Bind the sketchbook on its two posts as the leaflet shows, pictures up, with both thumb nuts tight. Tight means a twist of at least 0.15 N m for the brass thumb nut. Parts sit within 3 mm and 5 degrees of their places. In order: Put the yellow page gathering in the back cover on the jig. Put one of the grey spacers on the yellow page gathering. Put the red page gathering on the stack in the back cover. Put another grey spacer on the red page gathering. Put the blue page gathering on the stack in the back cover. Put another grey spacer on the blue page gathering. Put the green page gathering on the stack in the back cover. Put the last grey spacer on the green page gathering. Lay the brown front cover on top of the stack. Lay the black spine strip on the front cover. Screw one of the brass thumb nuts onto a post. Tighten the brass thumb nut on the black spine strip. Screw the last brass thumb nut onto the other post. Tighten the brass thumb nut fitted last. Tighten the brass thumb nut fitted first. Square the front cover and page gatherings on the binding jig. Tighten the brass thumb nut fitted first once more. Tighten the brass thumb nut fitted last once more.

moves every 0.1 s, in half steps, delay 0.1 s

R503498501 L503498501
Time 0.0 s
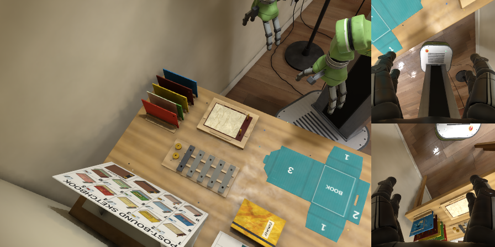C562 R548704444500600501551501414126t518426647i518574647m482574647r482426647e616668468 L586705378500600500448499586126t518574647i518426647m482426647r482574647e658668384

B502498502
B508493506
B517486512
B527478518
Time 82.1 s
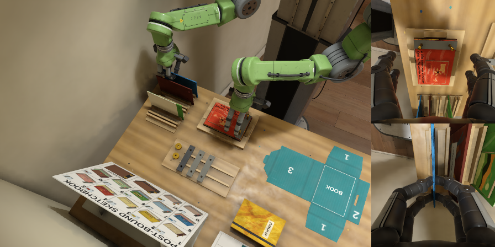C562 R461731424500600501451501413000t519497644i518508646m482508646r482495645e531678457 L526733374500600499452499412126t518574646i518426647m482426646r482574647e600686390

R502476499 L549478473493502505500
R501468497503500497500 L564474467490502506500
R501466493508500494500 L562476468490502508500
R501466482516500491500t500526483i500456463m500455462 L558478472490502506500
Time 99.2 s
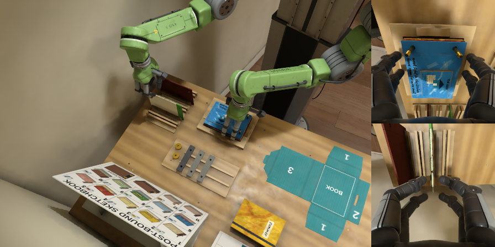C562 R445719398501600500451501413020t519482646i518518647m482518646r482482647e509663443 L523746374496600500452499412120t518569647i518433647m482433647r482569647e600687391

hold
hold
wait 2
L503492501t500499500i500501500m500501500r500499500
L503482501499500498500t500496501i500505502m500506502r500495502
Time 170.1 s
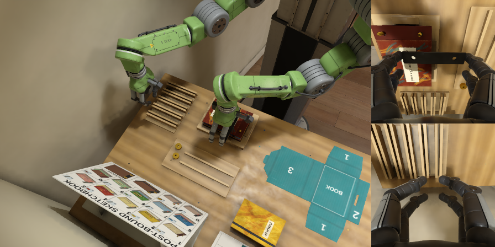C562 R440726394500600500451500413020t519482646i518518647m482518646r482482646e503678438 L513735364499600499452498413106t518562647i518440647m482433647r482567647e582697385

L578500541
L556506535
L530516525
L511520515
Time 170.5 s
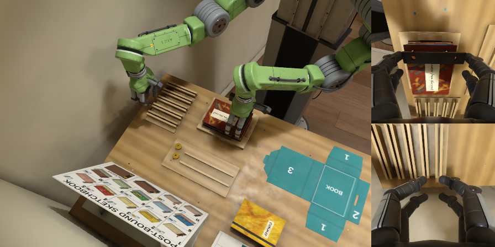C562 R440726394500600500451500413020t519482646i518518647m482518646r482482646e503678438 L526736372499600499451499413106t518562647i518440647m482433647r482567647e597698389

L505514507
L503506503
L503502503
hold
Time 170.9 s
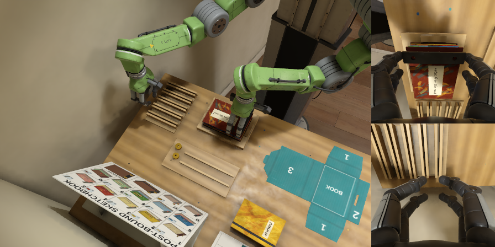C562 R440726394500600500451501413020t519482646i518518647m482518646r482482646e503678438 L527738373500600499451499413106t518562647i518440647m482433647r482567647e598700390

hold
hold
L500500500
L500502500500502500500
L500504500e502496499
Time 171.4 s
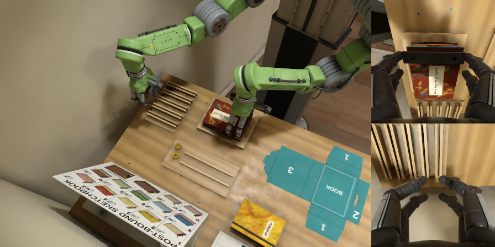C562 R440726394500600500451500413020t519482646i518518647m482518646r482482646e503678438 L527738373500600499451499413106t518562647i518440647m482433647r482567647e598700390

L500504500
L500506500
L502506499
L502506499
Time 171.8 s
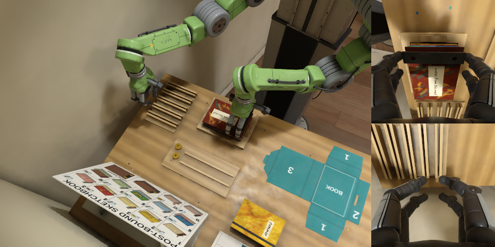C562 R440726394500600500451500413020t519482646i518518647m482518646r482482646e503677438 L527739373500600499451500413106t518562647i518440647m482433647r482567647e598699390

L500506500
L500506500
hold
L503500501
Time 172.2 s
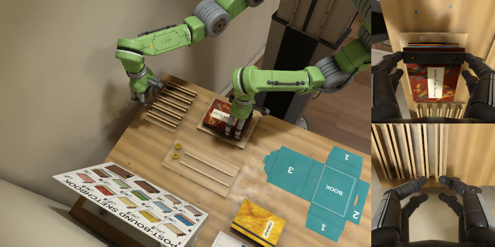C562 R440726394500600500451500413020t519482646i518518647m482518646r482482646e503677438 L526741373500600499451500413106t518562647i518440647m482433647r482567647e598700390

hold
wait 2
Lt500499500i500501500
Lt500501500i500500501
Li500499500m500499500r500501500
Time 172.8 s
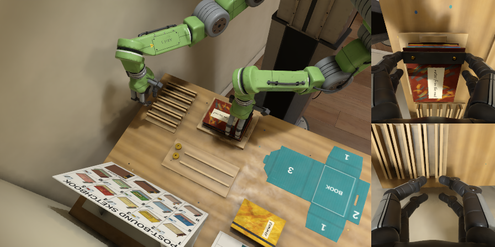C562 R440726394500600500451500413020t519482646i518518647m482518646r482482646e503677438 L526741373500600499451499413107t518562647i518440647m482433647r482567647e598700390

Lt500502500i500498500m500498500r500502500
Lt500502500i500498500m500497500r500503500
Lt500504500i500495500
Lt500504500i500495499m500501500r500499500
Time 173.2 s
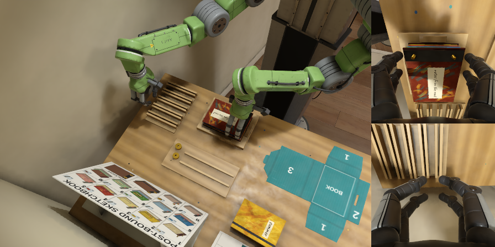C562 R440726394500600500451500413020t519482646i518518647m482518646r482482646e503677438 L526741373500600499451499413111t518564647i518438648m482431647r482569647e598700390

Li500496499m500501500r500499500
Li500497499
hold
hold
L502482499500498500500
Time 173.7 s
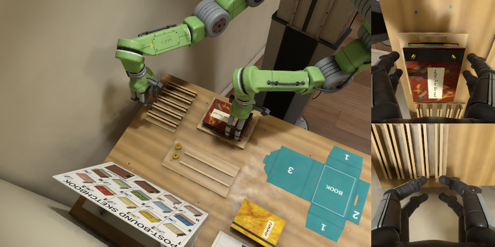C562 R440726394500600500451500413020t519482646i518518647m482518646r482482646e503677438 L526741373500600499451499413121t518569647i518432647m482431647r482569647e598700390

L499468498
L491464495500498500500
L484472492
L484482494
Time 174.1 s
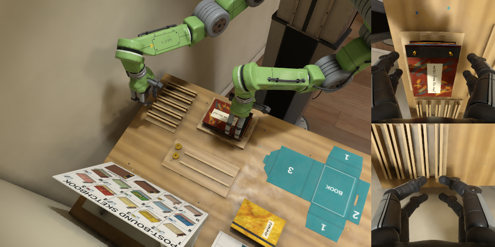C562 R440726394500600500451500413020t519482646i518518647m482518646r482482646e503677438 L526736372500600499452499413121t518569647i518432647m482431647r482569647e597698390

hold
hold
hold
hold
hold
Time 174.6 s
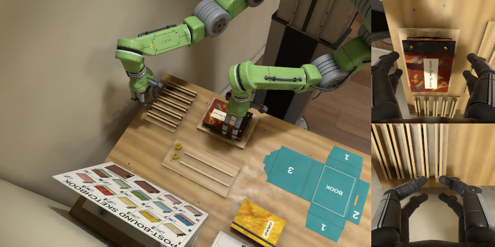C562 R440726394500600500451500413020t519482646i518518647m482518646r482482646e503677438 L523734371500600499452499412121t518569647i518432647m482431647r482569647e594696389

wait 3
L497500497500494500500t500495500i500506500m500505500r500495500
L489500494500488500500t500489500i500511500m500511500r500489500
L478498490500478500500t500489500i500512500m500511500r500489500
L470498484500470500500t500492500i500511500m500511500r500489500
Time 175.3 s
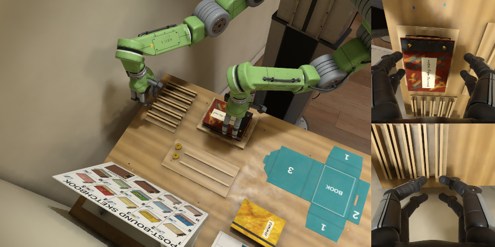C562 R440726394500600500451500413020t519482646i518518647m482518646r482482646e503677438 L522734370500600499457500410104t518560647i518440647m482439647r482561647e593697389

L464498480498466501500t500495500i500512500m500511500r500489500
L461496479499464503500t500496500i500512500m500511500r500489500
L458496478501462502500t500495499i500512500m500511500r500489500
L458498478501462502500t500493499i500512500m500512500r500489500
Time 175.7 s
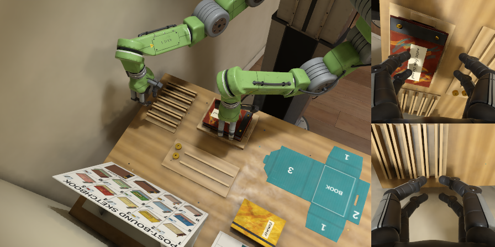C562 R440726394500600500451500413020t519482646i518518647m482518646r482482646e503677438 L514734366500600499480499402083t518553647i518454647m482452647r482548647e585697386

L458498476500462500500t500492500i500512500m500512500r500488500
L458498476498462501500t500491500i500512500m500512500r500488500
L458500478498462501500t500491500i500512500m500512500r500488500
L461502479499462503500t500491500i500505500m500510500r500489500
